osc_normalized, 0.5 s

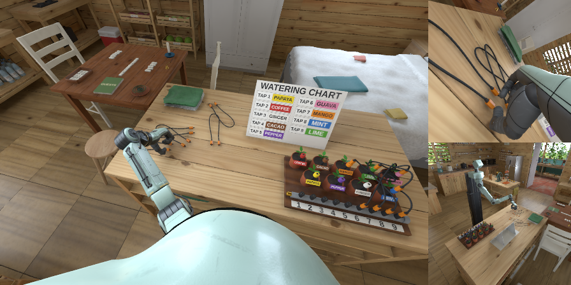R 552 380 851, 7 -37 -93, 100 8 4, 11, tips 22 35 128, 24 78 130, 8 52 90, -13 48 80. Base. Camera 102 18 1575, 59 15 -79, 25 -97 0

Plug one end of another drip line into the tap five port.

[-0.005, 0.008, -0.061, -0.015, -0.003, -0.041, 0.81, 0.000, 0.000, 0.000, 0.000, 0.000, 0.000, 0.000, 0.000, 0.000, 0.000, 0.000, 0.000, 0.000, 0.000, 0.000]
